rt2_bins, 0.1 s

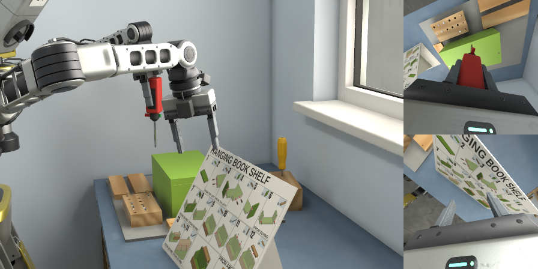R 485 -330 307, 17 0 -99, 86 -49 15, 72. L 467 159 336, 13 -6 -99, 52 86 2, 42. Base. Camera 186 -1546 613, 24 95 -22, 97 -25 -3

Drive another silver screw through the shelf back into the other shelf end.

0 128 128 128 128 128 128 89 121 119 114 127 128 127 182 128 128 128
